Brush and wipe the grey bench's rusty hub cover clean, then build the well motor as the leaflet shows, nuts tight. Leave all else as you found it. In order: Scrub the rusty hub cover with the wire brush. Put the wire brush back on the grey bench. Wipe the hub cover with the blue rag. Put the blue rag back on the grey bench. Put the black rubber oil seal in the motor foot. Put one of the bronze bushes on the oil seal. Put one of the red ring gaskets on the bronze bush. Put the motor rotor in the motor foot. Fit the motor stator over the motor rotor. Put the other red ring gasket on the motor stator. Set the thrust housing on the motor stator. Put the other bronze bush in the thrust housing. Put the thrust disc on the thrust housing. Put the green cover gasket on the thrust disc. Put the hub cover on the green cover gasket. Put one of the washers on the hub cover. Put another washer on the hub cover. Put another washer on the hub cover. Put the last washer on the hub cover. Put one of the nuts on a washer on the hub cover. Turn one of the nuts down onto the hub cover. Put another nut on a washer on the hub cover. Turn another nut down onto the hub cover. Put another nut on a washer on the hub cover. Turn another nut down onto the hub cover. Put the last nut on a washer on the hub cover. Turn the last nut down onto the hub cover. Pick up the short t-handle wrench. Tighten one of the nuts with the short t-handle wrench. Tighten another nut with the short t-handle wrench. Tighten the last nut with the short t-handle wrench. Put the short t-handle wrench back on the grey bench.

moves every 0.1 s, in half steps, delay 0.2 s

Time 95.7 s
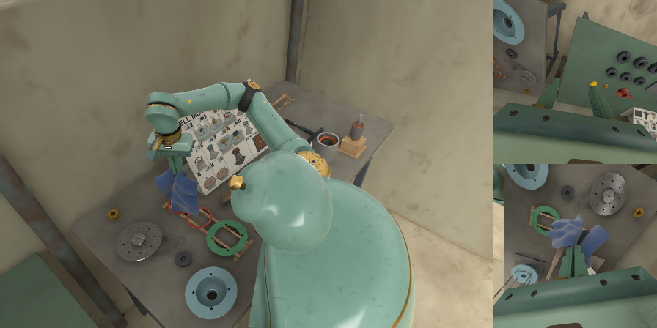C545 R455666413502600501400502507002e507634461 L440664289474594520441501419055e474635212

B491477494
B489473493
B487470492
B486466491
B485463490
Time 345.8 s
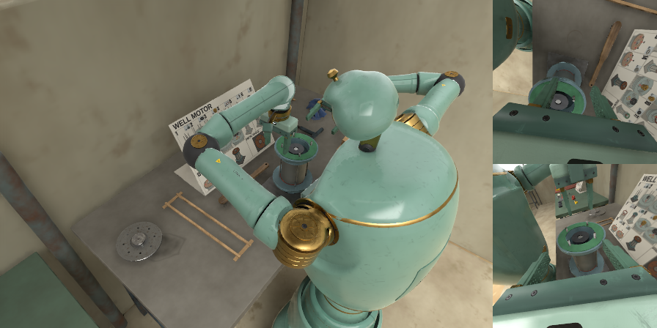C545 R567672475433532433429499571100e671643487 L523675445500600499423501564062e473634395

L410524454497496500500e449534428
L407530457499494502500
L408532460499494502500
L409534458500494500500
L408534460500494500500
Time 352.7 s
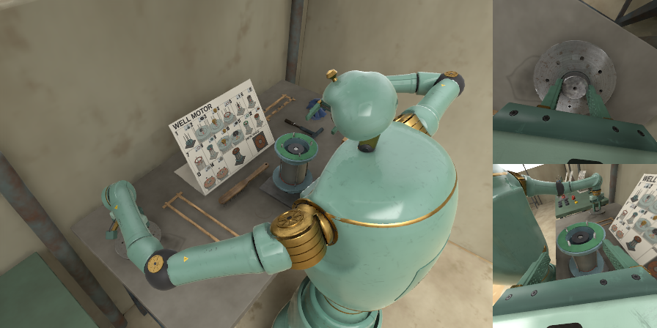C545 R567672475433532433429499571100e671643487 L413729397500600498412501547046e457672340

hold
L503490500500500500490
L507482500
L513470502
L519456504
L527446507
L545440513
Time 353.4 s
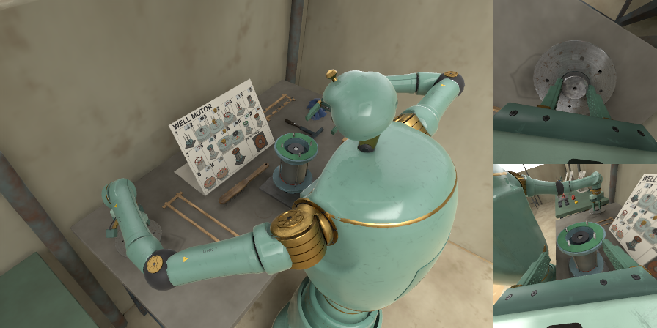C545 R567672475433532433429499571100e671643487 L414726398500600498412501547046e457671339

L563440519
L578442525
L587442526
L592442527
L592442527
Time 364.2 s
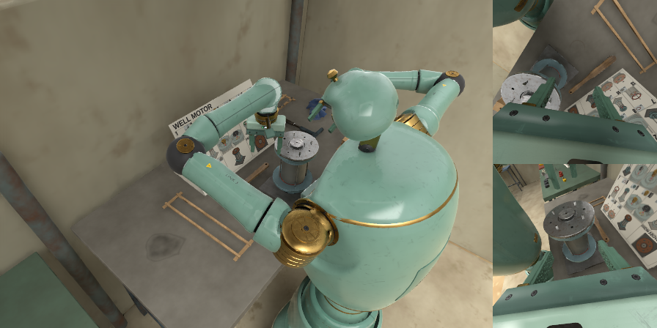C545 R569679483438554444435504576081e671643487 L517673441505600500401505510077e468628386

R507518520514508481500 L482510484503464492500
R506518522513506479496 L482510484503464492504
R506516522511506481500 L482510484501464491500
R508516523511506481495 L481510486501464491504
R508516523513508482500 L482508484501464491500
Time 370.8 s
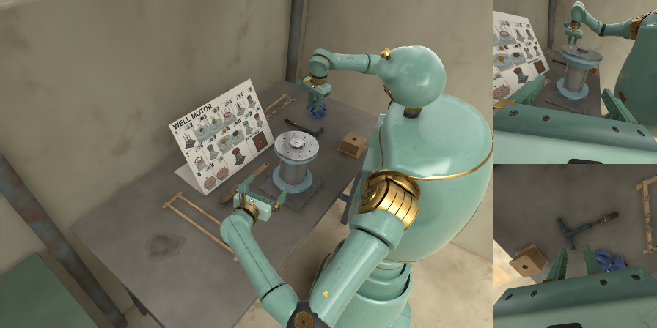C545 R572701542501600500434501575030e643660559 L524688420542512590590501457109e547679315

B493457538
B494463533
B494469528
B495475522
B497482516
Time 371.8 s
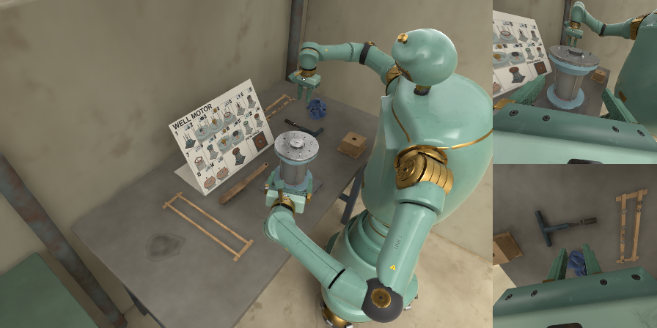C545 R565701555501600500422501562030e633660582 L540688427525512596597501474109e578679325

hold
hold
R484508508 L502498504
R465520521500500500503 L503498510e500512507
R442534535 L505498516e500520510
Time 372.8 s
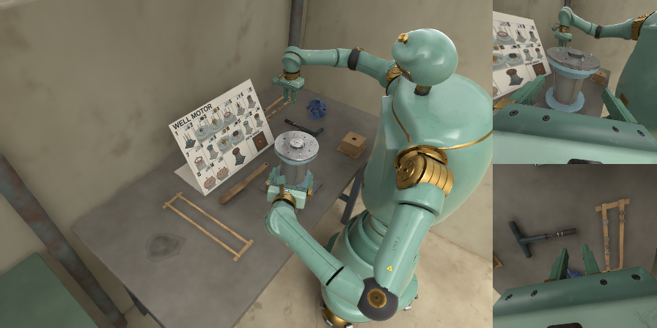C545 R546712567502600499422502562026e618666577 L541688432526512596597501474109e577683328

R442548532 L506498522
R457548521503500502503e462512477 L507498520
R475544511 L507498518
R484536505500500503495 L503498512
R493528502
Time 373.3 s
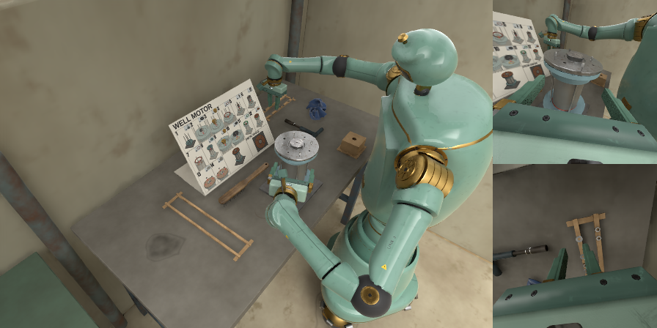C545 R532725574502600500422502562029e605670571 L542688437526512596597501474109e575686331

R497520500502500501500 L502498501
R501512498
hold
R500500500
R500500500
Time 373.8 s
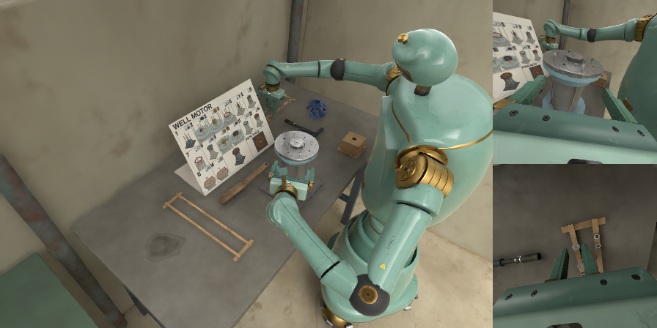C545 R532730574502600500422501562024e604672569 L543687438526512596597501474109e575686331

hold
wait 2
R499504502
R498510503
R499516502
R500516500
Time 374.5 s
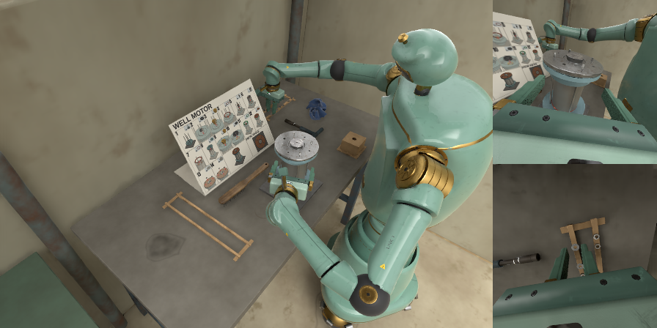C545 R531731575502600500422501562024e604672569 L543687438526512596597501474109e575686331

R501512498
R503508500
hold
R500502500
R500502500500500500497
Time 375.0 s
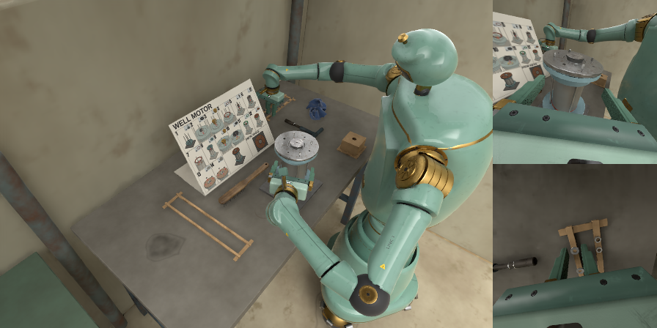C545 R531734575502600500422501562024e604674568 L543687438526512596597501474109e575686331

hold
hold
R500498500500500500497
hold
R501498498500500500497
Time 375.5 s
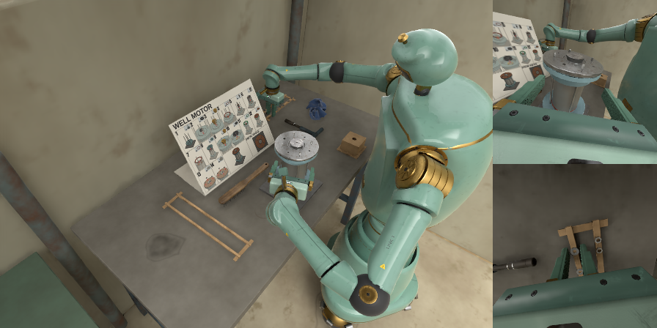C545 R531735575502600500422501562018e603674568 L543687438526512596597501474109e575686331

hold
R502498501500500500497
hold
R500500500
hold
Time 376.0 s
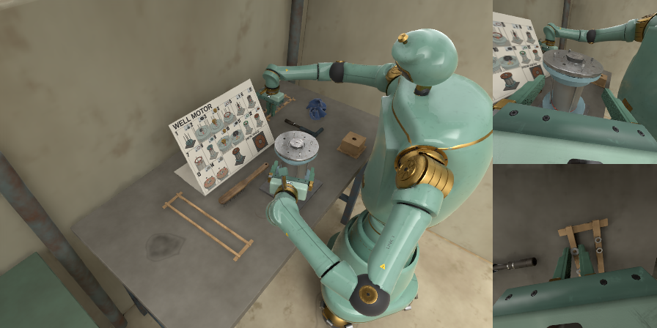C545 R531734575502600500422501562015e603674568 L543687438526512596597501474109e575686331

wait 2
R501496498
R501492498
R500488500
R500484500
R500476500
R502472501
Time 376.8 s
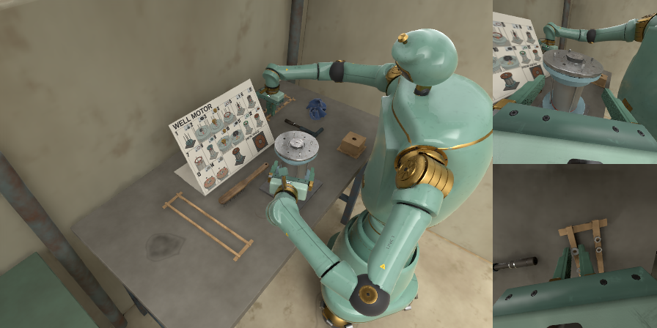C545 R531733575502600500422501562015e603673568 L543687438526512596597501474109e575686331

R502468501
R502470501
R500480500
hold
hold
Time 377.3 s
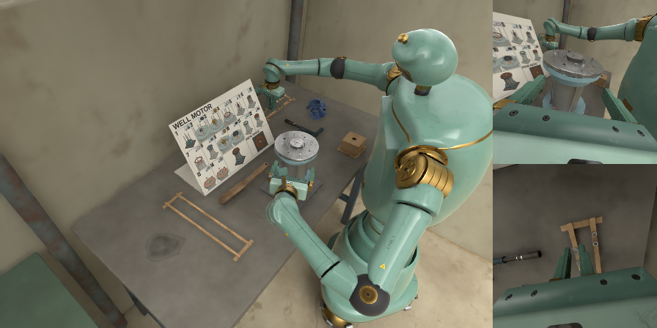C545 R531726575502600501422501562015e604669570 L543687438526512596597501474109e575686331

hold
R509484487
R523466472500496500500
R538446458500494500500
R546434447500492500500
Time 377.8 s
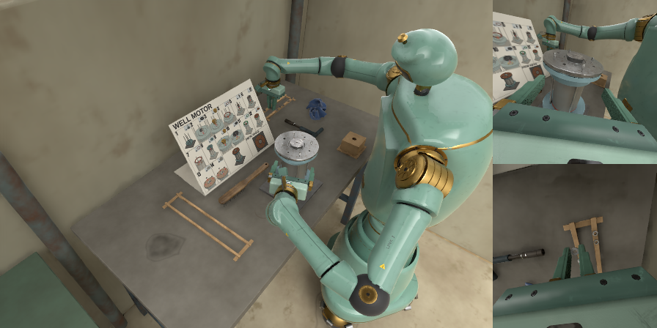C545 R533723572502600501421501562015e606668572 L543688438526512596597501474109e575686331

R548428441500492500500
R549426439498492499500
R550428438498492499500
R549428437498492499500
R536436427498490499500
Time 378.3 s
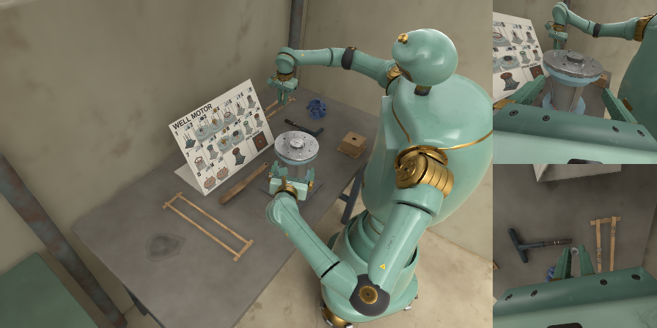C545 R545705557501600501417500556015e615661577 L543687438526512596597501474109e575686331

R521442416498488499500
R509448405500486497500
R503452404500486497500
R502456402498486499500e443472476
R502456402498486499500e444466472
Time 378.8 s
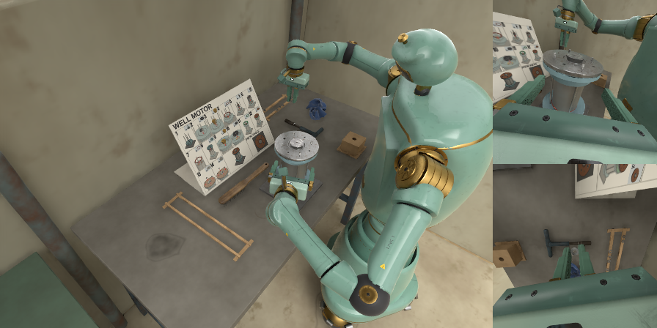C545 R550690536501600501412501547015e609656575 L543687438526512596597501474109e575686331

R501454404498484499500
R499452403498484499500
R501456404500486500500e439464455
R499456403499486502500
R501460404499486502500
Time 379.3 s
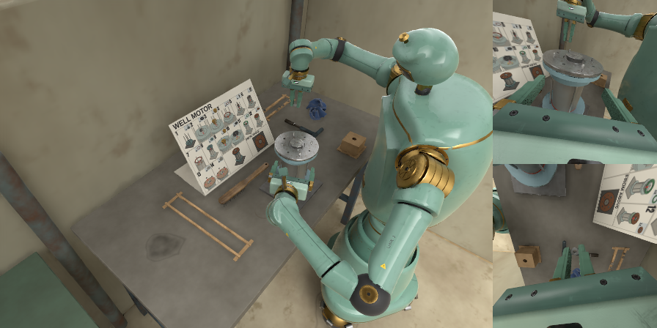C545 R550679510502600501406501535015e593647566 L543688438526512596597501474109e575686331

R497466406498488499500
R490482411498492499500
R485496415498494499500
R484506419499494502500
R484508424e460508436
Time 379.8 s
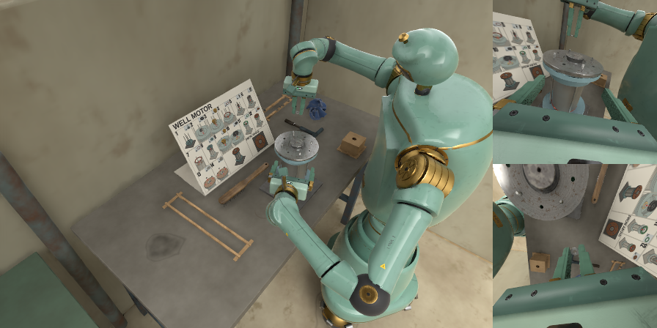C545 R548672487502600501403502526015e578641550 L543687438526512596597501474109e575686331

R485510435499496502500e468512445
R489512450e476512458
R494514468e487512473
R497516483
R499512492
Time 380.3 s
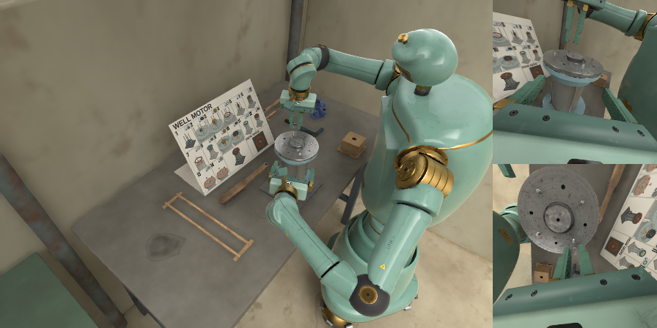C545 R545675471502600501403501523015e571643537 L543688438526512596597501474109e575686331

R501512498
R500506500
hold
R502500501
hold
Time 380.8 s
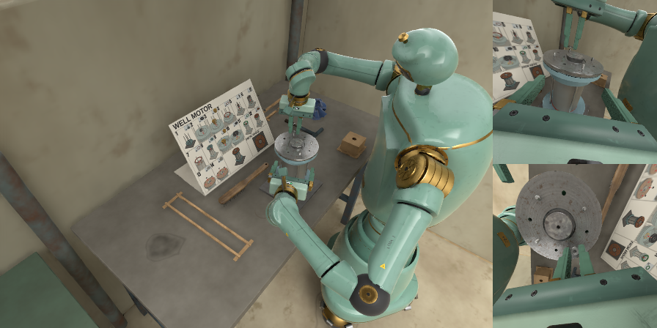C545 R545678470501600501403501523015e570645536 L543688438526512596597501474109e575686331

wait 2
R501500498
R501502498
R501504498
R501504498
R501504498
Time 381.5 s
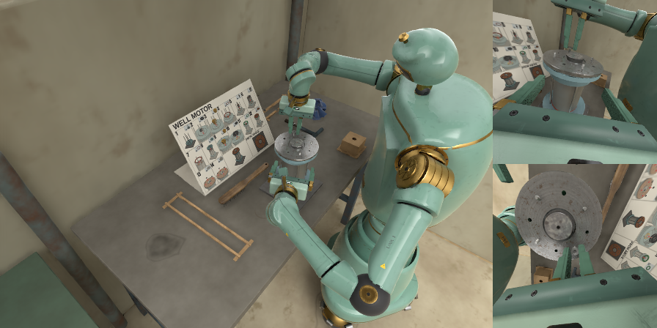C545 R545678470501600501403501523015e570645536 L543687438526512596597501474109e575686331

R500506500
R502506501
R502504501
R501506498
R501506498
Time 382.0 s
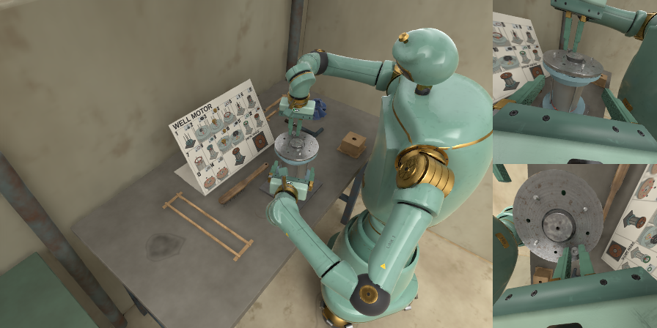C545 R545680470501600501403501523015e570646536 L543687438526512596597501474109e575686331

hold
R500502500
hold
hold
hold
R501500498500500500509
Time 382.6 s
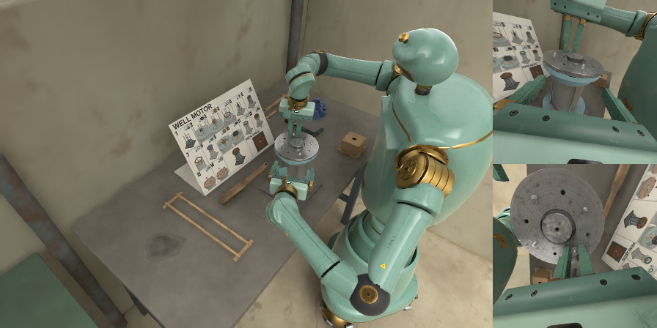C545 R545681470501600501403501523015e570647536 L543687438526512596597501474109e575686331

hold
hold
R502498501
R502498501
hold
hold
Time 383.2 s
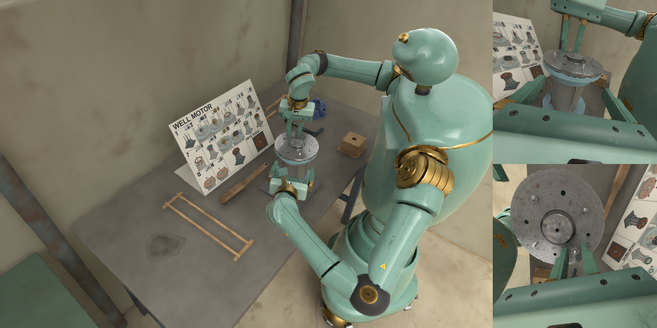C545 R545681470501600501403501523024e570647536 L543687438526512596597501474109e575686331

R500490500
R502480501
R502468504
R505462514
R512466538500502500500
R519478566500504500500
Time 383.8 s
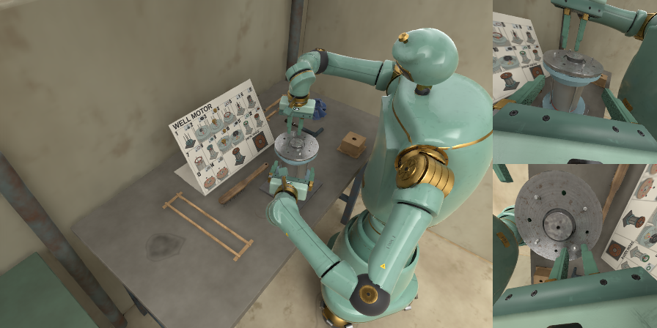C545 R545676471501600501403501523024e571643537 L543687438526512596597501474109e575686331

R525488588500504500500e540500574
R525492598500504500500e549504578
R523500598501506498500e557506578
R521508597501508498500e561506572
R517524596501510498500e563516566
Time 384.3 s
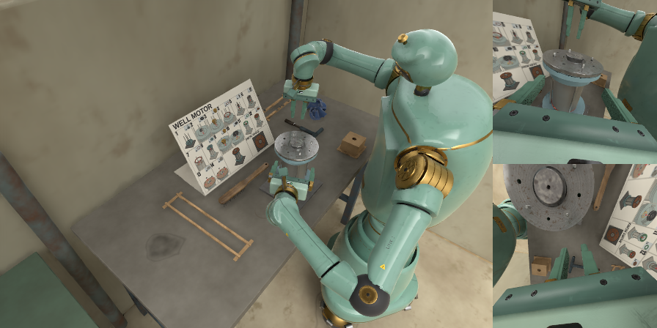C545 R550672490501600500403500526024e582642555 L543687438526512596597501474109e575686331

R509534596501512498500
R505540595501514498500
R503540594500514500500
R505540595502514501500
R506540594502514501500
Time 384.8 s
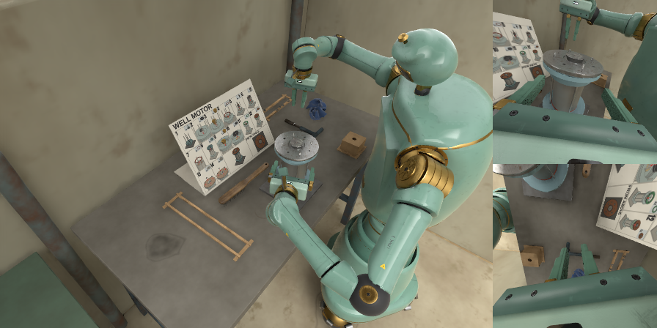C545 R552679515502600500407502536024e600647571 L543688438525512596597501474109e575686331

R506540594500512500500
R503540594500512500500
R503540594503514500500
R504542592503514500500
R500544589502512501500
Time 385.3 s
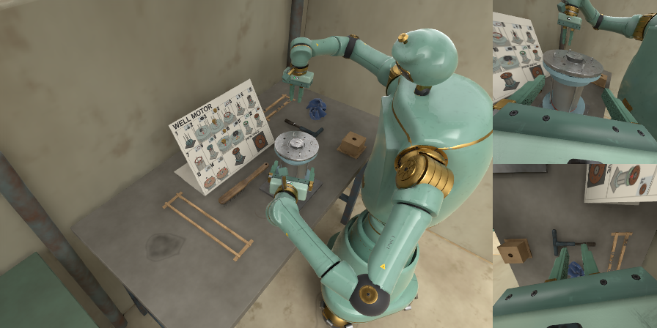C545 R553690540501600500411501546024e616651579 L543687438526512596597501474109e575686331

R492548586500512500500
R481554580500510500500
R473560574502510501500
R468564571502510501500
R467562570502508501500
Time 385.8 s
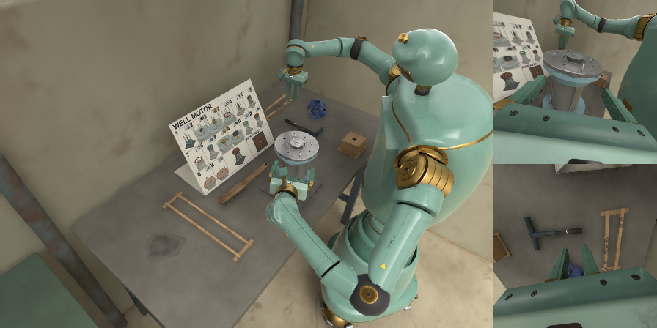C545 R551703563502600500417502556024e621655580 L543687438525512596597501474109e575686331

R468564568502508501500
R467562562502508501500
R469558549
R474550533500502503500
R481542516
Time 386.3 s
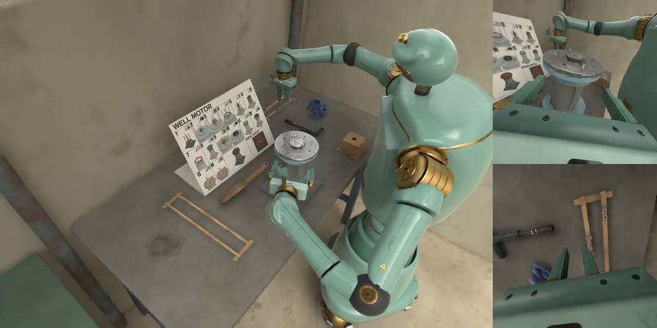C545 R543720581502600500422502562024e614661577 L543687438525512596597501474109e575686331

R487532508
R493524502502500501500
R497516500
R500508497
R500504497
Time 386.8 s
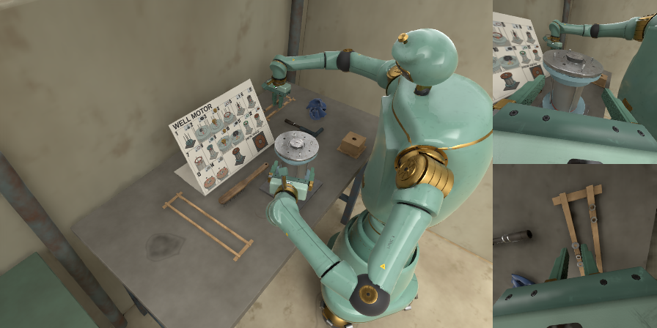C545 R539730584502600500422501563024e611665575 L543687438526512596597501474109e575686331

hold
hold
hold
R500504500
R500508500
R500512500
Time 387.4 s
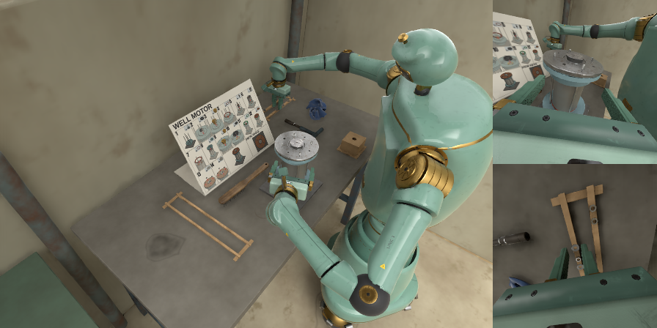C545 R539731584502600500422501562024e611665574 L543687438526512596597501474109e575686331

R500512500
R500510500
R500508500
hold
hold
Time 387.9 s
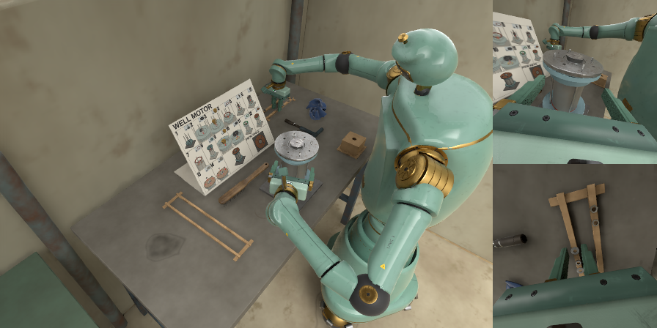C545 R539734584502600500422501562024e610667574 L543687438526512596597501474109e575686331

R502500501500500500497
hold
R501500498500500500497
R501498498
R500498500500500500497
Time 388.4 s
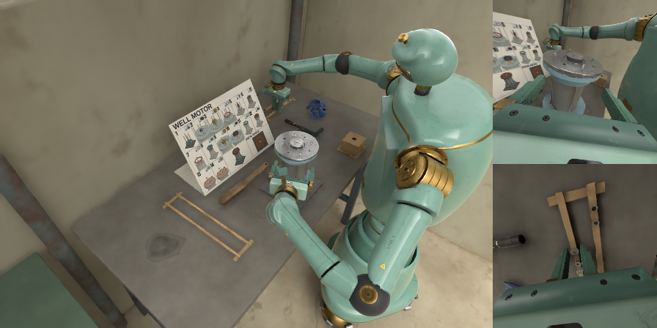C545 R539734584502600500422501563018e610667574 L543687438526512596597501474109e575686331

hold
R501500498500500500497
hold
hold
R502498501
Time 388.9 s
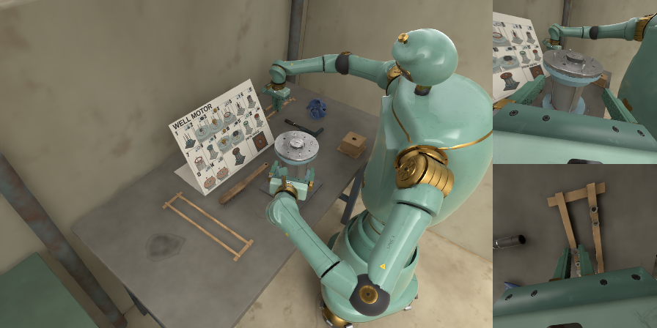C545 R539734584502600500422501562015e610667574 L543687438526512596597501474109e575686331

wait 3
R500496500
R500492500
R501486498
R503480500
R504474498
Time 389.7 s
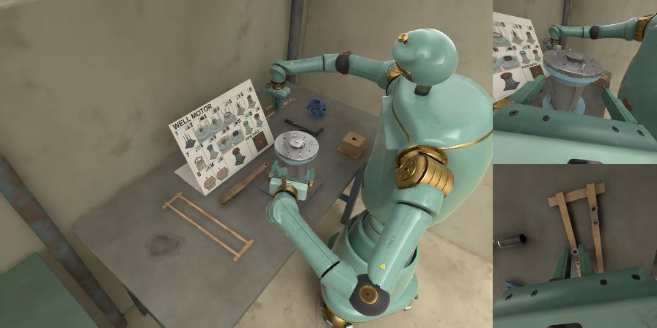C545 R539733584502600500422501562015e610666574 L543687438526512596597501474109e575686331

R505468494
R514454481500498500500e521488513
R522440469500496500500
R531432454500494500500
R536428440500492500500
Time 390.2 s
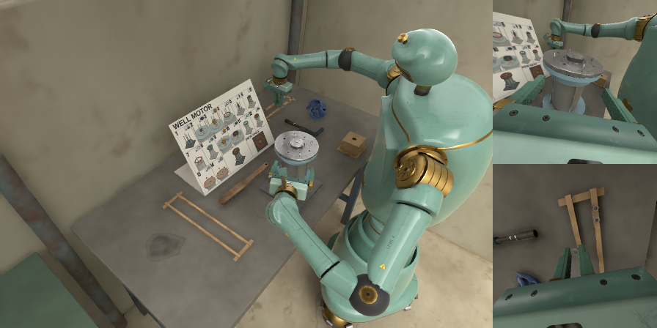C545 R542723581501600501421501561015e615663577 L543688438526512596597501474109e575686331

R541428431498490499500
R540430428498490499500
R539430429498490499500
R535432429498490499500
R519440423498488499500
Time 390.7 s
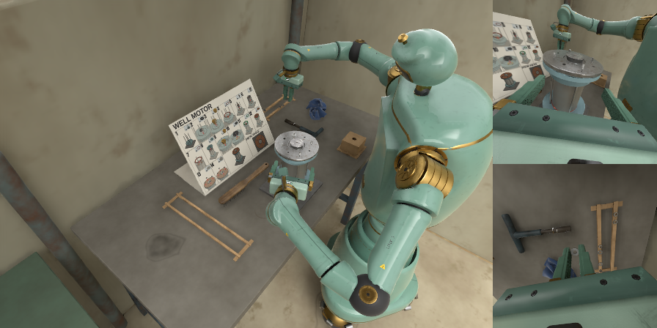C545 R551704564501600501416500555015e623655581 L543687438526512596597501474109e575686331

R504450414500486497500
R491460404500486497500
R483464401498484499500
R481464400498484499500
R481464400498484499500
